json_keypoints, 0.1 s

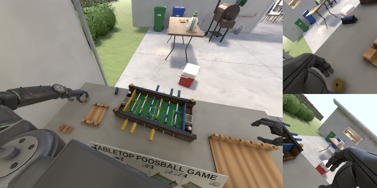R 426 -361 224, 38 14 -91, 86 32 41, 38, tips 12 14 105, 20 64 105, 5 65 105, -8 34 56, -18 33 50. L 390 611 33, 0 -1 -100, -100 2 0, 40, tips 13 -13 105, 20 -66 105, 5 -66 105, -8 -34 56, -18 -32 49. Base. Camera 125 29 609, 62 24 -75, 36 -93 0
{"right": {"points": [380.4, -377.5, 334.1, 401.4, -369.8, 212.7, 450.9, -351.5, 236.2], "thumb": [12.4, 14.0, 104.6], "index": [20.2, 64.1, 105.3], "middle": [5.2, 64.6, 105.1], "ring": [-8.1, 33.8, 55.7], "little": [-17.5, 33.0, 49.9]}, "left": {"points": [389.6, 611.8, 153.1, 359.9, 612.0, 33.1, 419.8, 610.5, 33.2], "thumb": [12.7, -13.0, 104.5], "index": [19.8, -65.6, 105.1], "middle": [5.0, -65.5, 105.1], "ring": [-8.0, -34.1, 55.7], "little": [-18.3, -32.3, 49.5]}, "base": [0.0, 0.0, 0.000]}

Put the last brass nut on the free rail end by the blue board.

{"right": {"points": [380.6, -377.6, 334.0, 401.7, -369.5, 212.7, 450.9, -351.5, 236.1], "thumb": [12.5, 13.7, 104.6], "index": [20.2, 64.2, 105.3], "middle": [4.9, 64.0, 105.0], "ring": [-8.1, 33.8, 55.2], "little": [-17.4, 33.0, 50.0]}, "left": {"points": [389.2, 612.8, 131.8, 359.6, 613.3, 11.8, 419.1, 612.0, 11.8], "thumb": [12.8, -13.5, 104.5], "index": [19.8, -65.0, 105.1], "ring": [-8.0, -34.1, 55.8], "little": [-18.1, -32.3, 49.5]}, "base": [0.0, 0.2, 0.000]}
